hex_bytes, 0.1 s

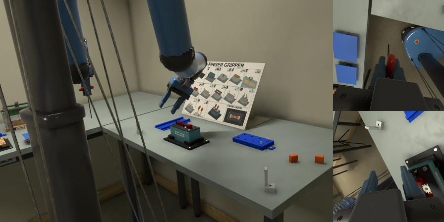R -27 302 1132, -62 79 3, 78 60 20, 49. L -393 235 1283, 0 100 0, 61 0 -79, 16. Base. Camera 1238, -3 27 96, 99 10 0

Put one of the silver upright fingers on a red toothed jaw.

87B7BE8457B27D36DB79C800800800800800800E83800800800
